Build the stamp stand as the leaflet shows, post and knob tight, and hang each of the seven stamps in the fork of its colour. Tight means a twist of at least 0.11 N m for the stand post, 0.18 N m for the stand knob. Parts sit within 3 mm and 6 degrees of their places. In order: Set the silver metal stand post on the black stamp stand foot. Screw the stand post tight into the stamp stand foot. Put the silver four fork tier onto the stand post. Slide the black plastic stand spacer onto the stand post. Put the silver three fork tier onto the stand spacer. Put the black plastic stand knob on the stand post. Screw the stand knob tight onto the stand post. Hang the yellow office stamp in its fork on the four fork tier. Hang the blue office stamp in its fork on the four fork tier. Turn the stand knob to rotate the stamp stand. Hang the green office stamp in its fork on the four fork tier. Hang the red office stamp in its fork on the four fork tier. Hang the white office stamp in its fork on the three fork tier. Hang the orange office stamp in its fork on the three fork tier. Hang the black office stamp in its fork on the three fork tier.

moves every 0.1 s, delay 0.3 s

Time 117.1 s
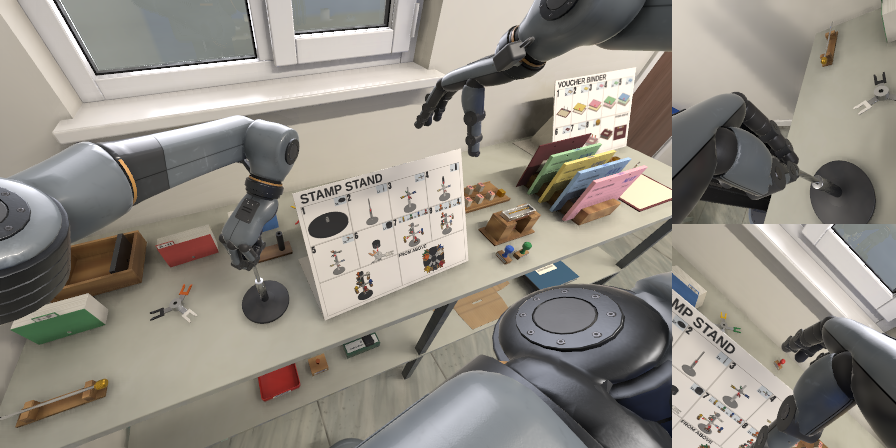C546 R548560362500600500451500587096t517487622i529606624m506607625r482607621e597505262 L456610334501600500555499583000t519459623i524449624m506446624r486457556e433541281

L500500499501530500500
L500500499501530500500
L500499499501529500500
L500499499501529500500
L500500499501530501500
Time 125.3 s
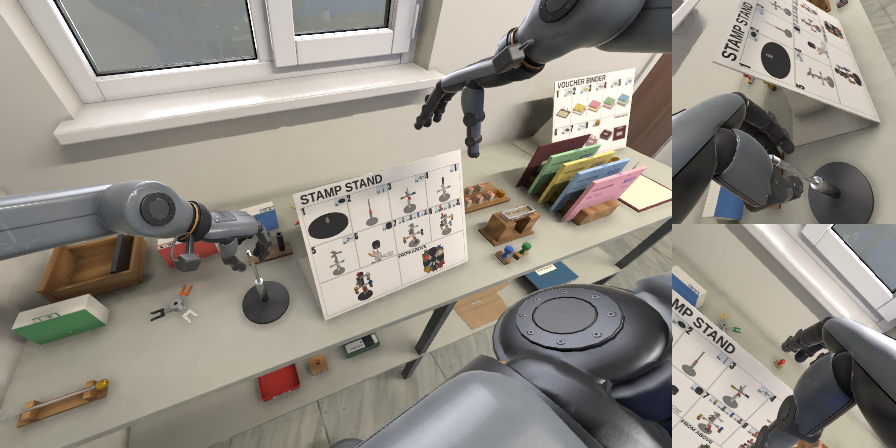C546 R548561362500600500451500587096t517487622i529606624m506607625r482607621e597505262 L457611332500600499429500429022t517472624i525434625m506434625r487460567e389532252

Lt500496500i500505500m500506500
Lt500496500i500505500m500506500
Lt500496500i500505500m500506500
L500500500t500496500i500505500m500501499
Lt500495500i499505500m500500499
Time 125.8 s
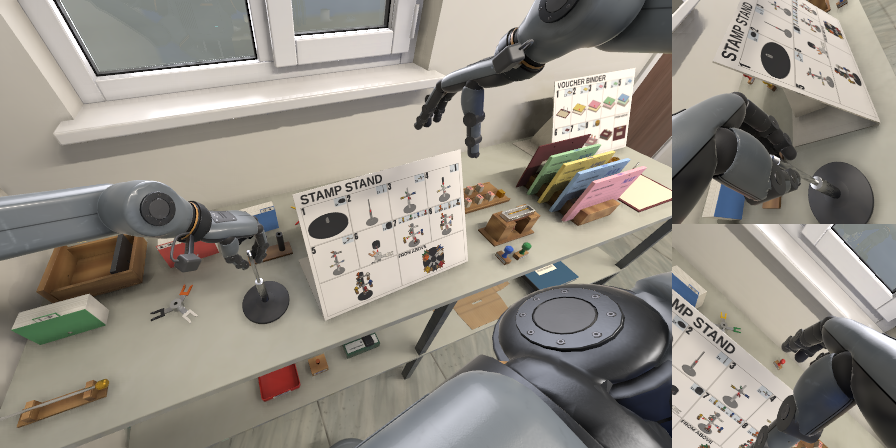C546 R548561362500600500451500587096t517487622i529606624m506607625r482607621e597505262 L457611332500600499429500429007t517466624i525441625m506443625r487460567e389532252

Lt500497500
Lt500497499i500502499m500505499r500500499
L500500500500503500500t501496498m500506498r500500497
L500501500500509500500t501494498i500503499m500508498
L499501500500517500500m500506498r500500497
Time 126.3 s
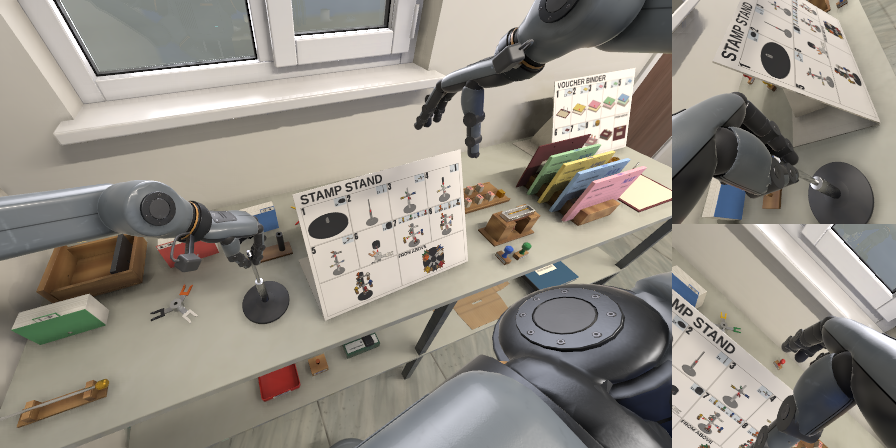C546 R548561362500600500451500587096t517487622i529606624m506607625r482607621e597505262 L457611332500600499429500429000t517462624i524446625m506445625r487460567e389532252

L499500500500524500500i500503499r500500497
L499501500500528500500t500493498r500500497
L499501500500529500500t500492498m500505498r500500497
L499500500500529500500i500504499r500500497
L500500500500529500500
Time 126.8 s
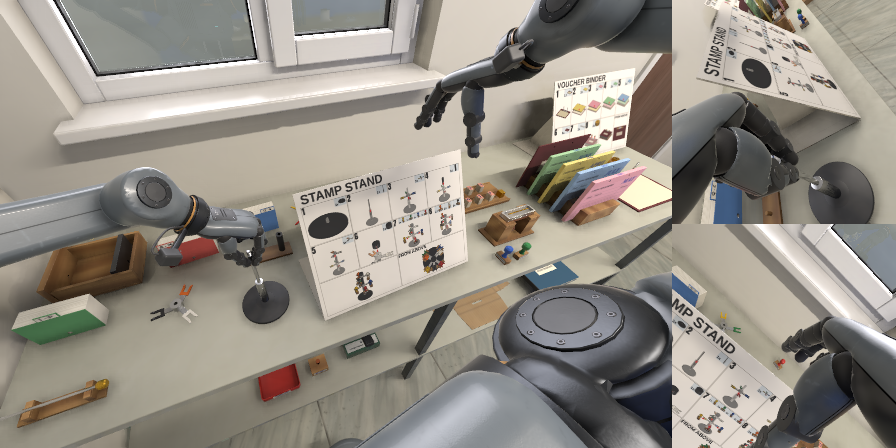C546 R548561362500600500451500587096t517487622i529606624m506607625r482607621e597505262 L457611332500600499412500453000t518461624i524447625m506448625r487460562e388540253

L500501500500529500500r500499498
L500500500500530500500r500499498
L500500500500530501500
L500500500500529501500
L500500500500529500500r500499499
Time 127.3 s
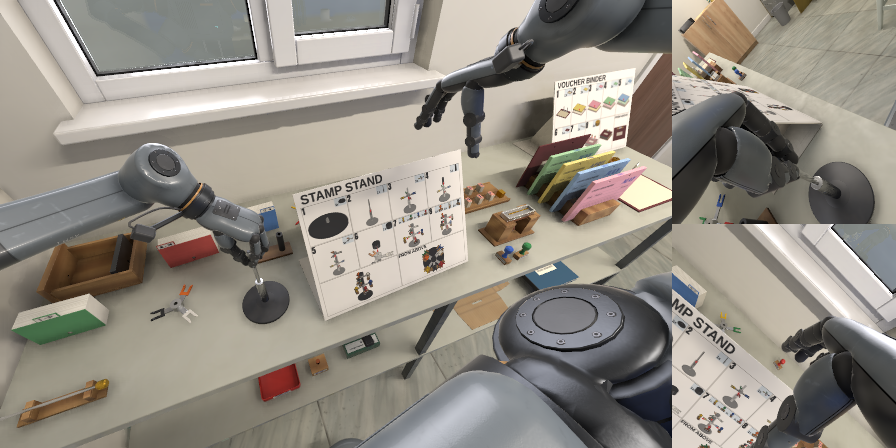C546 R548561362500600500451500587096t517487622i529606624m506607625r482607621e597505262 L456611332500600500400500507000t519460624i524447625m506449625r487459559e393549261

L500500500500529500500
L500500500501529501500
L501500500501529501500
L501500500500529501500
L500500500500530501500
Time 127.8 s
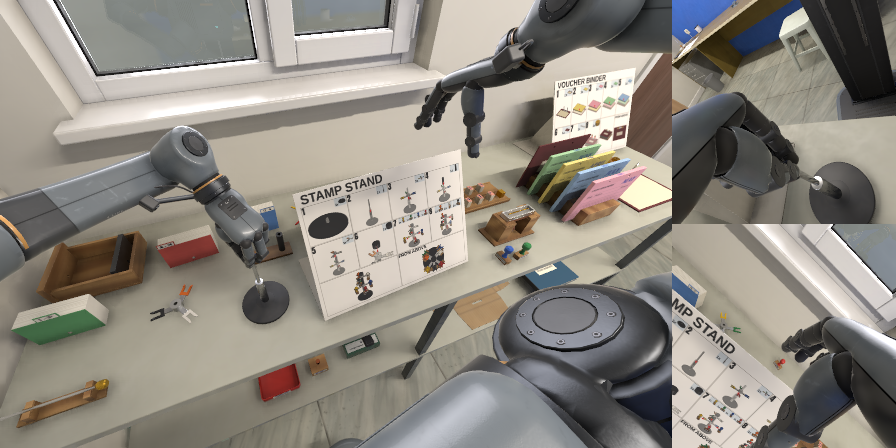C546 R548561362500600500451500587096t517487622i529606624m506607625r482607621e597505262 L456611332501600500419501559000t519460624i524448625m506450624r487458557e406551271

L500500501501530501500
L501500500501529501500
L501500500500529501500
L501500500500529501500
L501500500501530501500
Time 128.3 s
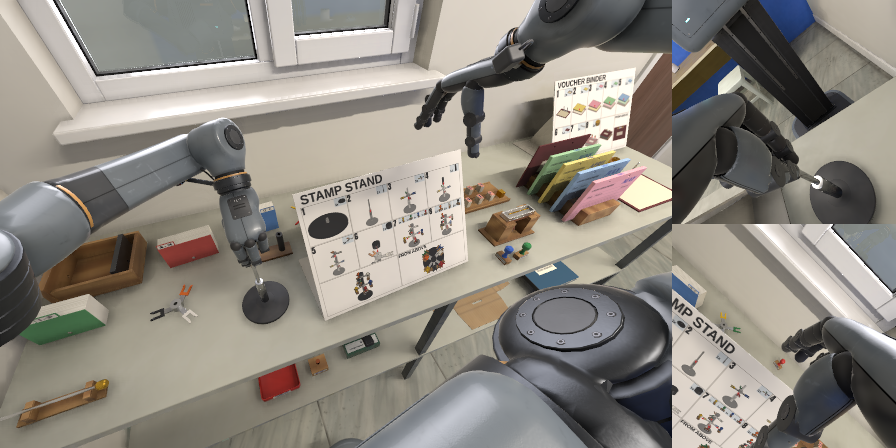C546 R548561362500600500451500587096t517487622i529606624m506607625r482607621e597505262 L456611333501600501464500593000t519460624i524448625m506450624r487458557e420551278

L501500500501530501500
L501500500501529501500
L501500500501530501500
L501500500501530501500
L501500500501530501500
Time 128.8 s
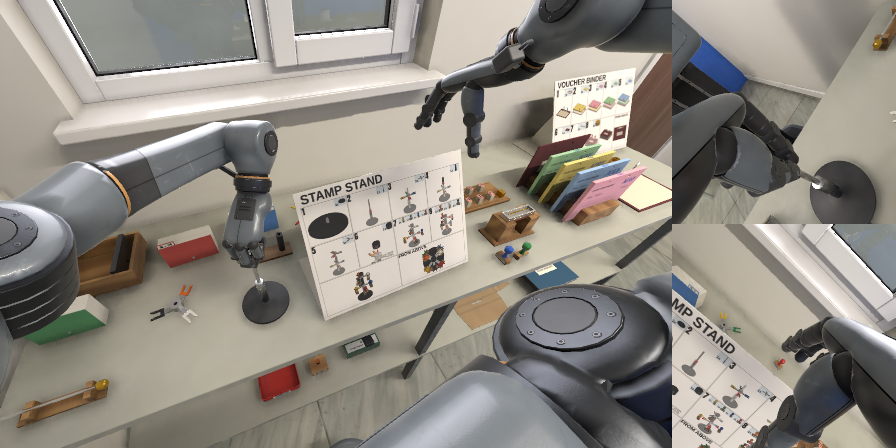C546 R548561362500600500451500587096t517487622i529606624m506607625r482607621e597505262 L456611333501600500519500598000t520460624i524447625m506451624r487458557e430548281

L500500500501529500500
L500500500501529500500
L501500499501530500500
L500499499500530500500
L500499499500530501500
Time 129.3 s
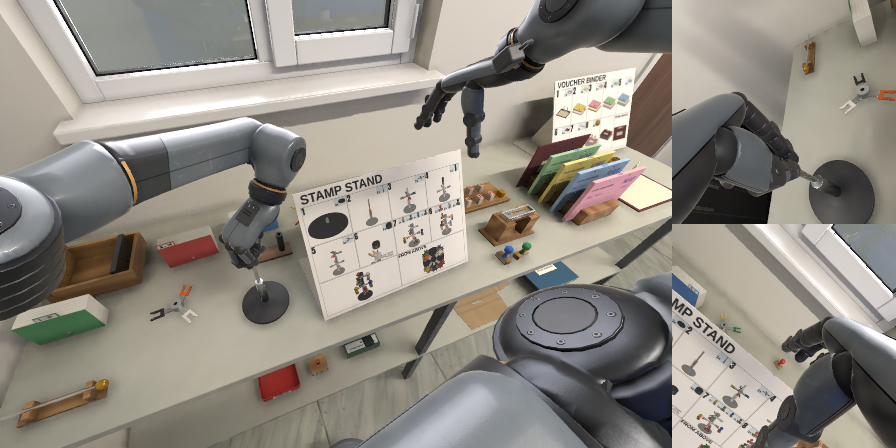C546 R548561362500600500451500587096t517487622i529606624m506607625r482607621e597505262 L456611334501600500568499573000t520459623i524447625m506452623r487458557e432541281

L500499500501529501500e494480494
L500500499501529500500
L499499499501530500500
L499499499501530499500
L499499499501530499500
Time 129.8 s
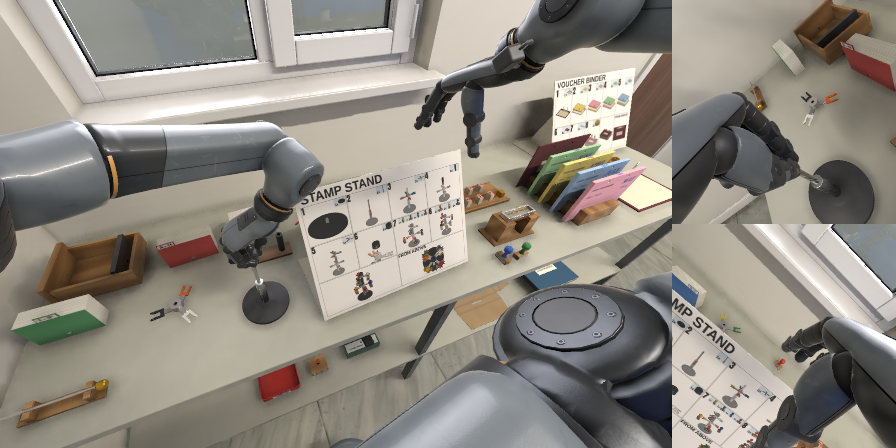C546 R548561362500600500451500587096t517487622i529606624m506607625r482607621e597505262 L457612334501600500597499526000t520458623i524447625m506453623r487458557e430532279

L499499500501529500500
L499499500500529500500
L499499500500530500500
L499499500501529500500t498494498i500506498m500500501r500499499
L499499500501529500500
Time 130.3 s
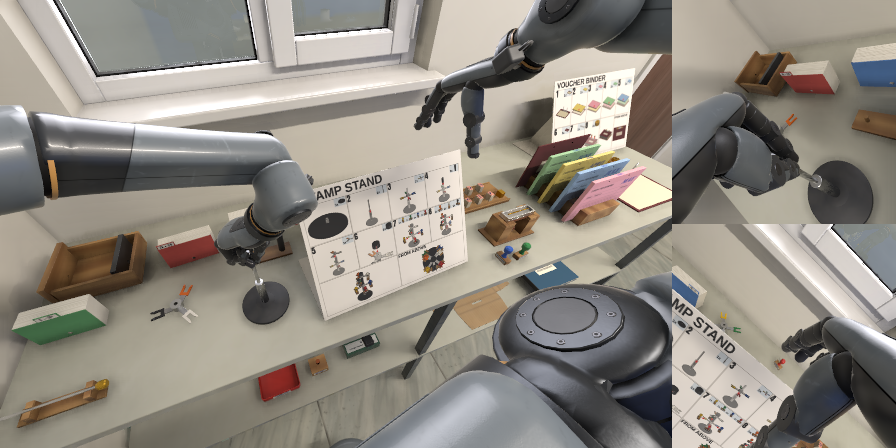C546 R548561362500600500451500587096t517487622i529606624m506607625r482607621e597505262 L457612334501600500595499470000t520458623i524447625m506454622r487458557e423524275

L499500500500530499500
L499500500500529499500
L499500500500529500500
L499500500500530500500e481495484
L500500500500530499500
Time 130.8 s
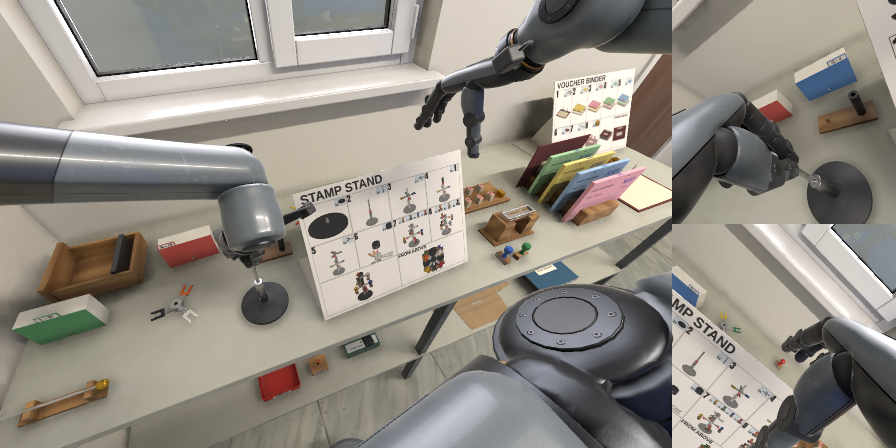C546 R548561362500600500451500587096t517487622i529606624m506607625r482607621e597505262 L457612334501600499565499424000t519457623i524448625m506455623r486457556e413519269

L500500500501529499500
L500500500501529499500
L500500500500529499500
L500500500500529499500
L500500501500526499500
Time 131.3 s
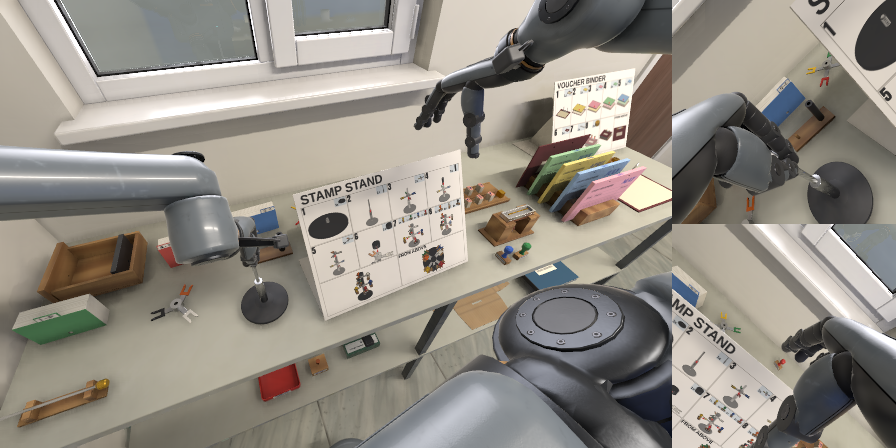C546 R548561362500600500451500587096t517487622i529606624m506607625r482607621e597505262 L458612333500600500514500401000t519457623i524448625m506456622r486457556e403517260

L500500501500521499500
L500500501500513499500
hold
L501500501500501500500
hold
